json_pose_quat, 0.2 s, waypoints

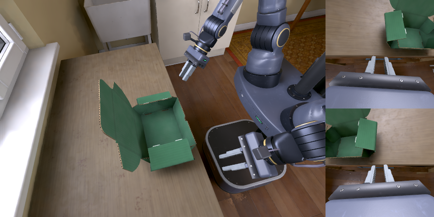R 433 -185 100, 59 22 -78, 13 -98 -18, 23. L 428 211 101, 60 -21 -77, -11 -98 17, 24. Base. Camera 628 332 612, -10 -58 -81, -97 24 -5
{"right": {"position": [0.433, -0.185, 0.100], "rotation": [0.107, -0.942, -0.031, -0.318], "gripper": 0.023}, "left": {"position": [0.428, 0.211, 0.101], "rotation": [0.101, 0.941, -0.026, 0.323], "gripper": 0.024}, "base": [0.000, 0.000, 0.000]}

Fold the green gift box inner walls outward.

{"right": {"position": [0.435, -0.185, 0.101], "rotation": [0.085, -0.935, -0.032, -0.342], "gripper": 0.022}, "left": {"position": [0.430, 0.209, 0.101], "rotation": [0.079, 0.935, -0.027, 0.345], "gripper": 0.025}}
